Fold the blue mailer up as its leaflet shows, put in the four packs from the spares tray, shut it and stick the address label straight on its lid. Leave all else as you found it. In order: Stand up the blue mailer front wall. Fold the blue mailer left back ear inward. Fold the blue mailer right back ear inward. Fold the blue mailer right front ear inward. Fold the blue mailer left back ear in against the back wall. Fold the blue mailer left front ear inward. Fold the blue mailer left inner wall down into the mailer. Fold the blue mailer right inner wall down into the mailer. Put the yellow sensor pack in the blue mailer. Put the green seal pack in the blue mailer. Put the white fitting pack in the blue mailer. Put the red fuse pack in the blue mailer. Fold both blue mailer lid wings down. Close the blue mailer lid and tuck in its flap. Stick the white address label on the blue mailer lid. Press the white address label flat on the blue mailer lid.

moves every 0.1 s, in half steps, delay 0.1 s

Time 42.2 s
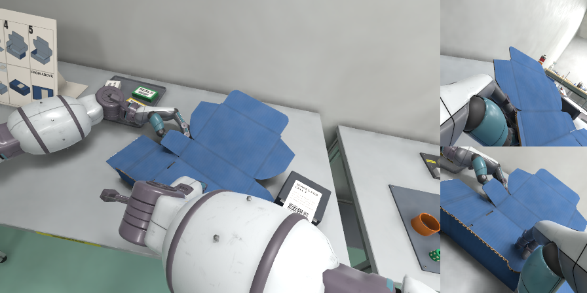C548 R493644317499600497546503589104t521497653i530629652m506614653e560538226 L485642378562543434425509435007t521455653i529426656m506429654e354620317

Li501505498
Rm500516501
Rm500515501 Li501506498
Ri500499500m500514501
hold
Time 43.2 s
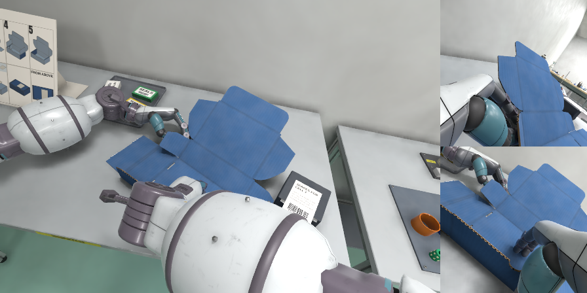C548 R493644317500600498545502589103t521497653i530618654m506623655e560538227 L485642378562543434424510435006t521456653i530429655m506429654e354620317

Rm499506500 L506496504
R502518499 L517496510501502497500t502499500
R502520499m500505500 L526496516i500503499
Rm500503501 L527496519501502497500
Rm500500501 L527498515i500499500
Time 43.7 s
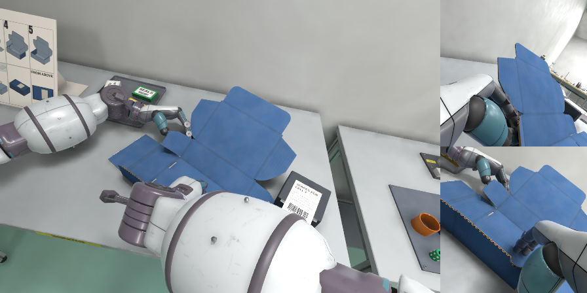C548 R493644318500600498545502589105t521497653i530618654m506626654e560538227 L489642381562543434424511436003t521455653i530434653m506429654e358619317

Rm500497502 L530498510i500497501
Rm500494502 L532496505i500494502
Rm500490502 L532494500i500493503
Rm500488502 L530496495i501491503
Rm501485502 L529498486i501489504
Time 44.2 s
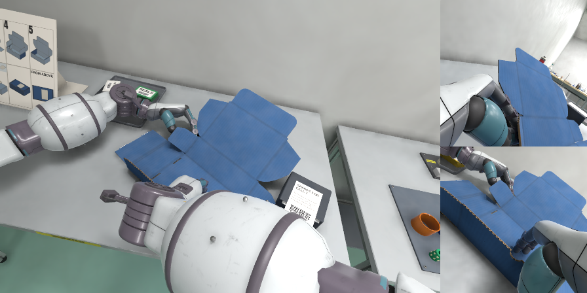C548 R493644318500600499545501589107t521497653i530618654m505630654e560539227 L494642384562543434424511436002t521455653i529437652m506429654e366618318

Rm501483502 L528498478i501487504
R497516493492500507500m502481502 L528498474t502500500i501486504
Rm503482502 L523498478504504499500t502503500i501484504m500498500e512496497
L516498485509512494500t503504501i501489502
Rm503492501 L506498493512516493500t503507501i501490501m500497500
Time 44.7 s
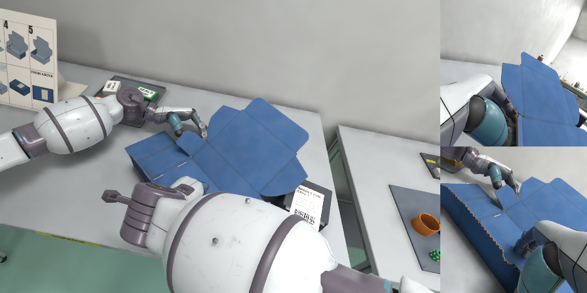C548 R493644318500600499546501589099t521497653i530618654m504615654e560539226 L500642379561544434423513438006t520453652i530425655m506428654e369618318

R496518495m503496501 L506504493512518493500t503507501
Rm503498501 L506498493514520492500t503508501i501493501m500497500
Rm503500502 L507488491517524489500t502508501i501493500m500497500
Rm503503502 L505484491517524489500t502508501i500494500m500497500
Rm502505502 L506486493515520490500t502508501i500494500m500497500
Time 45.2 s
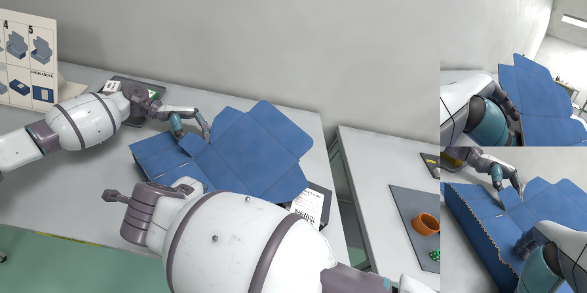C548 R493644318500600498547502588097t521497653i530618654m506610654e560538227 L500641378553548430415527454019t522461653i530419655m506424654e379615318

Rm502507502 L504486494513516490500t501507500m500497500
Rm502508502 L503486492513516490500t501505500i501496500m500497500
Rm502510502 L505482491515518488500t500505500i502495500m500496500
Rm503510502 L506478489518522484500t500505500i502494500m500496500
Rm503511502 L507478484519522482500i502495500m500495500
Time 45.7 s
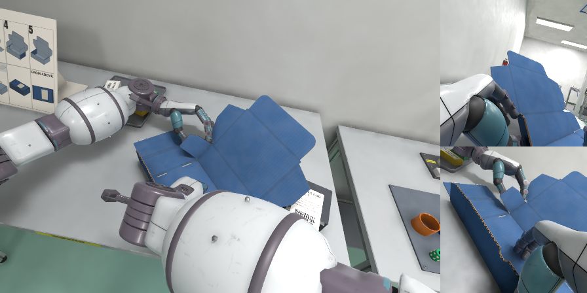C548 R493644317500600498547502588098t521497653i530618654m506613654e560538227 L501637377548552430413540471034t523470654i530412655m506419654e387610320

Rm502511502 L505482485517520483500t499503499i500496499m501492500
L503484486515518483500i500499500m501492501
Rm502510501 L500482489516518485500t500504500i499498500m500491501
Rm502510501 L497486488514514486500t500502500i499500500m500493501
Rm502511501 L497486488511508489500t500506501i499497500m500494500
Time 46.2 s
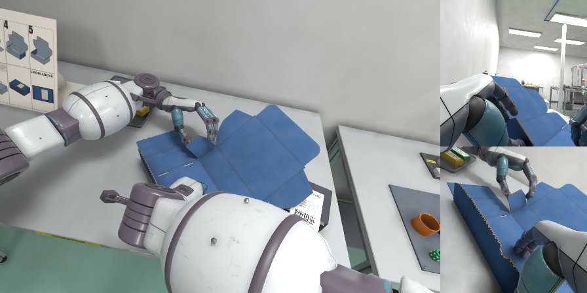C548 R493644317500600498547502588100t521497653i530618654m506616655e560538227 L501631373545557431418556492046t521475653i530408655m506409655e396604320

L496488489508504493500t501503500i500498500m500498500
Rm501512500 L496486489508504493500t501507500i500495500m500496500
L496488489508500493500t501503500i500498500m500499500e461522500
Rm501512500 L495490487507496497500t501506500i500496500m500496500
L494494485506492500500t501503500i500498500m500498500
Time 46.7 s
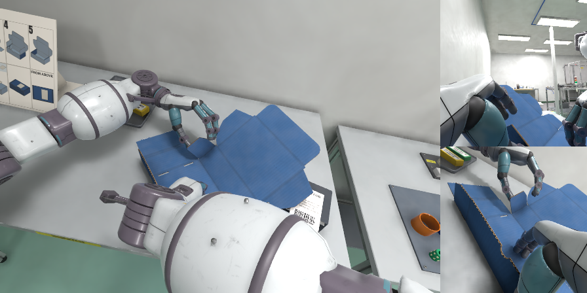C548 R493644317500600498547502589101t521497653i530618654m506618654e560538227 L500627369547560435422562500058t521482653i530404655m506404655e390608320

L493494488506490500500t501506500i500495500m500495500
L494496491504492500500t501506500i500495500m500495500
Rm501510501 L499500496502496499500t502506500
hold
hold
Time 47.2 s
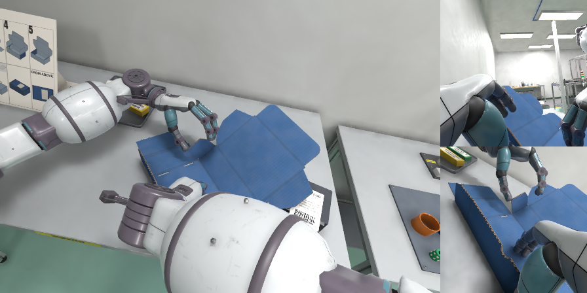C548 R492644317499600498546502589102t521497653i530618654m506620654e560538227 L499626367551563441421562498072t522490653i530397655m506397655e379614319

Rm500508501 L501502504t500499500
hold
Lt500498500
Rm500508501 L504504505t500498500
L504506505t499497500
Rm500507501 Lt499497500
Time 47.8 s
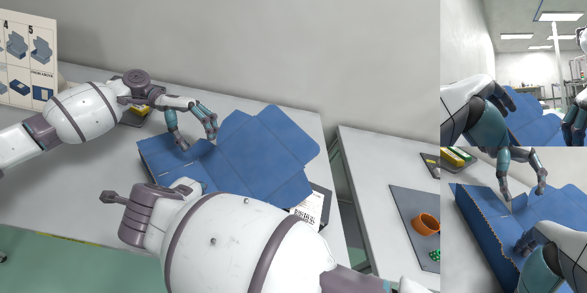C548 R492644317499600498546502589102t521497653i530618654m506620654e560538227 L499626367551562441422562498073t522490653i530397655m506397655e379614319

L501504504t499496500
hold
R503516501t500502500i500497500m500503501 L500500504t499498500i500498500m500498500
R503506497495508504500t500505500i500496500m500496500 L486482508
R503494492497516503500t500506500i500495500m500495500 L470462512
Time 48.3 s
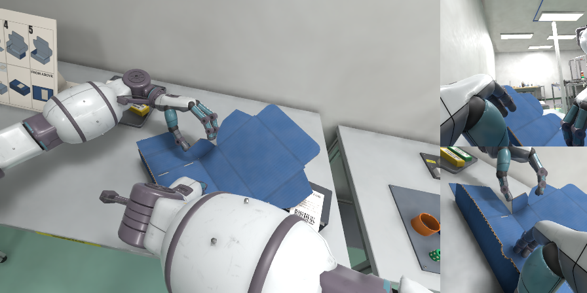C548 R493644317499600498546502589099t521498653i530617654m506620654e560538227 L498626367551562441422562498071t521488653i530396655m506396655e379614319

R504480488498522501500t500505500i500494500m499495500 L454460510496496501500t500502500i500497500m500497500
R501470487500522500500t500505500i500494500m500495500 L448472504493490505500t500501500i500499500m500499500e430506502
R496476489502518499500t500500501i500493500m500493500e497496503 L439488498490484508500t501505500i500497500m500496500
R493488494501512497500t500499500i500493500m500491500 L435494498487478510500t501502500i500499500m500499500e396520487
R492496497499508498500i500494500m500489500e494500511 L433500499483474511500t500505500i500496500m500496500
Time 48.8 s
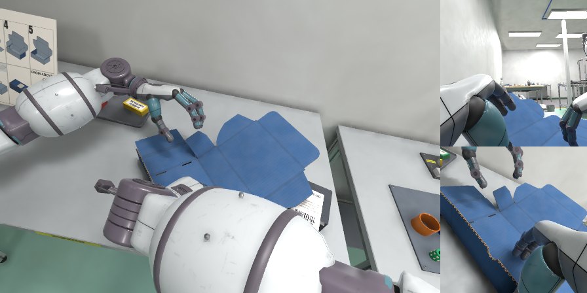C548 R493639314499600499561501579084t521504654i529607654m506611654e560537227 L486618369553562442419558488077t521490653i530393655m506393655e364614319

R491502493497508499500t500498499i500494500m500489500 L431512495480472514500t500501500i500499500m500499500e383528482
R493486498502508499500t500498500i500494500m500489500e491486510 L428492498482470514500t500504500i500496500m500496500
R491502488500508500500i500494500m500495500 L425514491481470516500t500501500i500499500m500499500e379510477
R493486498502506499500i500492500m500495500 L425494495481468512500t500504500i500496500m500496500
R492504490497508499500i500491500m500494500 L423514490478468515500t500501500i500499500m500499500
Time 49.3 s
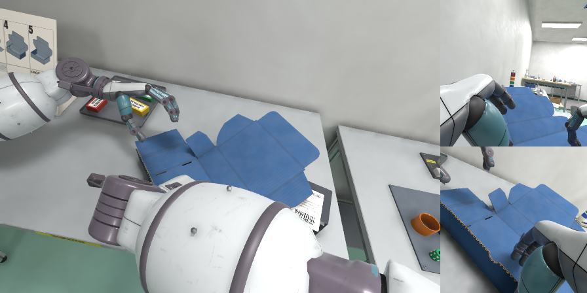C548 R491637313499600500566500575075t521502653i529597654m506596654e558536229 L468618368560560447420544459084t521494653i530390655m506389655e335615314

R491490499501508497500i500489500m500491500e495504509 L426496497482468514500t500505500i500496500m500496500
R489496494499508498500i500489500m500490500e498518507 L425502495481470516500t500502500i500499500m500499500e394450477
Ri500491500m500490500 L429500494482472514500t500505500i500496500m500496500
R496506495498502501500t500507501i501500500m500500499 L432510490480472514500t500501500i500499500m500499500
R499494503500502500500t500501500i501500500m500499500 L436494495484472513500t500504500i500496500m500495500
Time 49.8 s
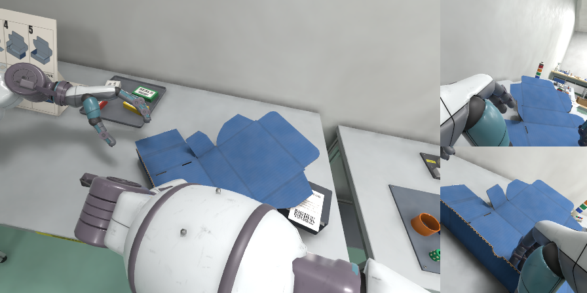C548 R489636312500600500570500571059t521503654i530582654m506583654e558540231 L447618366567559455433522429094t521500653i530385655m506385655e302604306

R499502496500502500500t500503499i500497500m500497500e501510502 L437502493484474515500t500501500i500498500m500498500
R499504496500502500500t500504499i500493500m500492500 L441502491485476512500t500504500i500495500m500495500e432432480
R499504498500502500500t500508500i500495500m500490500e502512499 L445500492485476512500t500502500i500498500m500499500
Rt500510500i500496500m500496500 L450490494487478511500t500505500i500496500m500496500
R499508496498502501500t500509500i500496500m500496500e501518502 L458508491487482511500t500504500i500496500m500496500
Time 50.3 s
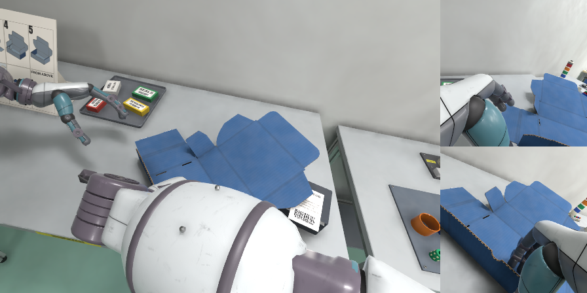C548 R488636312500600500572500570046t521510653i530577654m506576654e558540231 L434617365569561462448506415102t521503653i530380655m506381655e287590301

R498502501500502500500t500509500i500496500m500495500 L474502495
R498500501t500509500i500495500 L489500500497496503500
R499498498t500509500i500495500m500495500
R498502494500496500500t500508500i500495500m500495500 L502500499500500500500
R495502493500492500500t500508500i500495500m500495500 L502500499
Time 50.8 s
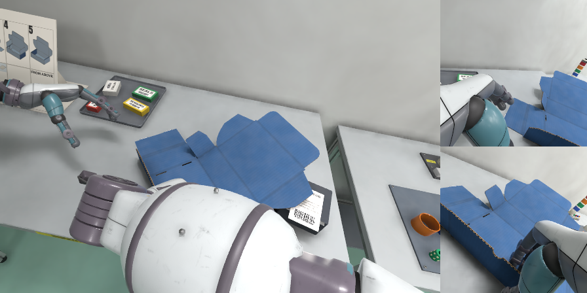C548 R488636312500600500572500569025t522524653i530570655m506569654e558542231 L429618364569562464454500411110t521507653i530376655m506377655e282584299

R493500492500488500500t500507500i500495500m500496500
R490500491500486500500t500507500i500496500e508502488
R492500490500484500500t500507500
R491500488500484500500t500507500
R489498489500482500500t500507500
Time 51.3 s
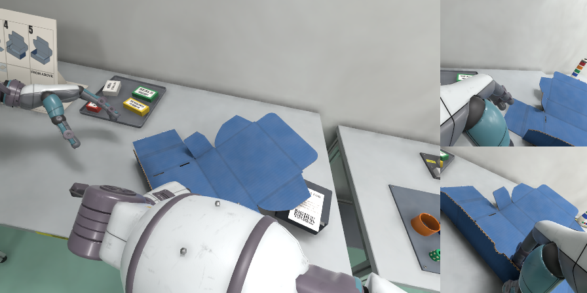C548 R486637309500600500563500577009t522535653i530565655m506565654e559543229 L429618364570562464453500411110t521507653i530376655m506377655e282585299

R488502485500482500500t499507500
R489500487500482500500t500505499i500497499m500499499
R490500487498484501500t500512496i499490496m500496498
R489500489499484503500t501520493i499484493m500494497
R492502490501484502500t502522492i499482492m500494497
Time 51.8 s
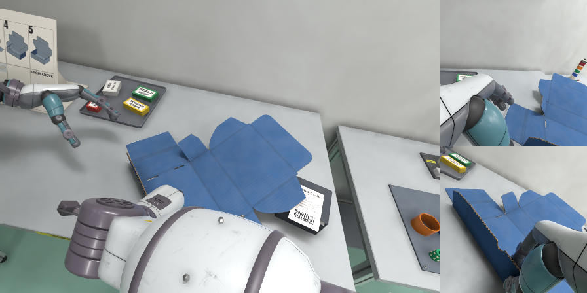C548 R483637306500600500551500586003t522540653i530565655m506562653e561541226 L429618364570562464453501411110t521507653i530376655m506377655e282585299

R493500492500486500500t501522493i499482493m500495498
R493500492500488500500
R493500494500492500500i499483493m501497499
R499500496500496500500t504521493m501494497
Ri499487495
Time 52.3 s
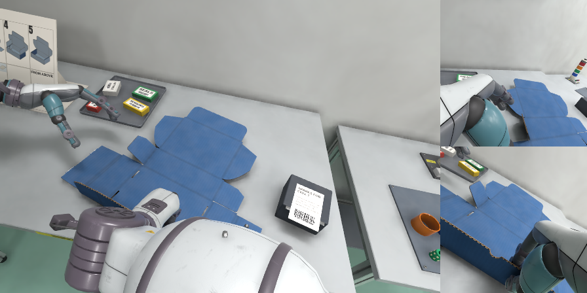C548 R481637304501600500542500591000t520542653i532560654m506560652e562540223 L429618364570562464453500411110t521507653i530376655m506377655e282585299

hold
hold
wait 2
L499500498
hold
Rt505522493m501493496 L499500498
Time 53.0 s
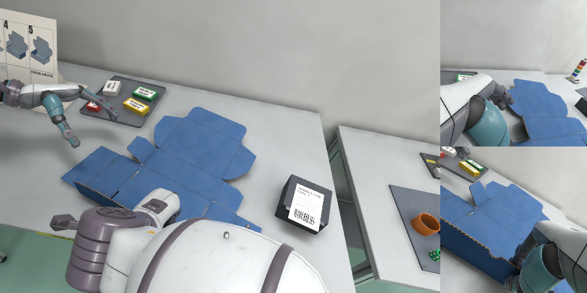C548 R481637304500600500542500591000t521542653i531560654m506560652e563540223 L429618364570562464453500412110t521507653i530376655m506377655e282585299

hold
hold
R499502498500498500500t504518494i498490495m500494497
Rt501507498i499496498m500498499
R499504498t500499500i501500500m500501500
R499502498i501500500
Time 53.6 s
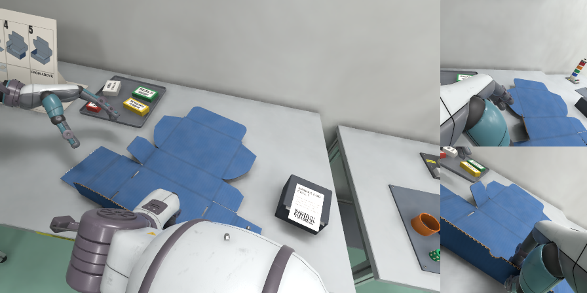C548 R481637304500600500541500591000t521542653i531561654m506560653e563541223 L429618363570562464453500411110t521507653i530376655m506377655e282585299

R499502496
R499498496i499500500 Lt500498500i499501500m500501500
R494482496500498500500t500499500i499502500m500502500 L501500504506508498500i499500500m500500499
R490462496500496500500 L501500508512514497500t500493502i500504501m500502500
R490450497500494500500t500495499i500507499m500507500 L503500512516520496500t500498500i500502500m500502500
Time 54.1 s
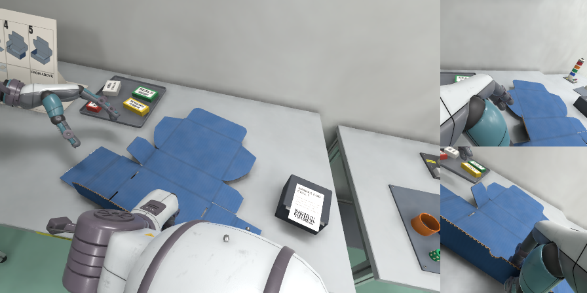C548 R481635303500600500540500592003t520540653i531563655m506562653e563540222 L429618364569563463450503413107t521505653i530377655m506378654e282585299

R493450498498494501500t501499500i500505500m500506501 L504498511517522495500t500497499i500503499m500505500
R494454502498494501500t501497500i500509500m500509501 L509498512519524494500t500500499m500505500
R498462505500494500500i499508500m500507501e502480488 L511498511519524494500t500497500i500503500m500505500
R506472521500492500500t500495500i499509500m500509501 L513498510521526494500t500496500i500505500m500504500
R514482542500488500500t500497500i499505500m500505501 L515498511521528494500t500494501i500504501m500501500
